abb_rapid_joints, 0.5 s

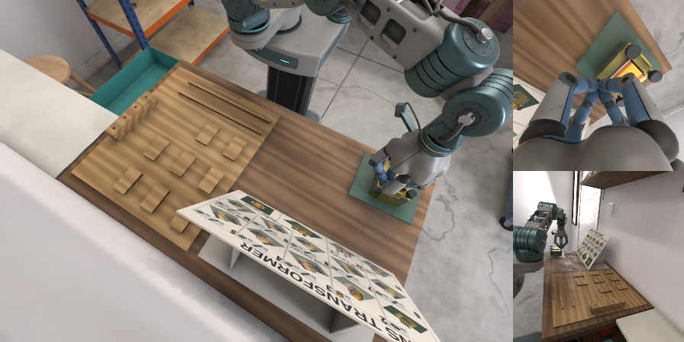R joints 1 -70 56 50 0 74 -18, 409 488 99, 0 1 -100, 4 100 1, 4, tips 0 -12 154, 11 0 155, 0 11 154, -11 0 154. Torso joints 593. Base. Camera 758 335 617, -37 -21 -91, -51 86 1
MoveAbsJ [0.5,-70.0,55.5,50.3,-0.4,73.9,-18.2], vmax, fine, tool0;
g_MoveTo 3.8;
Set_thumb [0.0,-11.9,154.0];
Set_index [11.4,0.0,154.8];
Set_middle [0.0,10.9,154.2];
Set_ring [-11.2,0.0,154.1];
Set_torso [592.7];
Set_base [0.0,0.0,0.0];

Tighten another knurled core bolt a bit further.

MoveAbsJ [0.0,-69.5,55.6,50.8,-0.1,73.5,-5.0], vmax, fine, tool0;
g_MoveTo 0.0;
Set_thumb [0.0,-0.4,147.2];
Set_index [-11.4,0.0,140.0];
Set_middle [0.0,-9.9,140.4];
Set_ring [9.5,0.0,140.5];
Set_torso [590.6];
Set_base [-0.1,0.1,0.0];
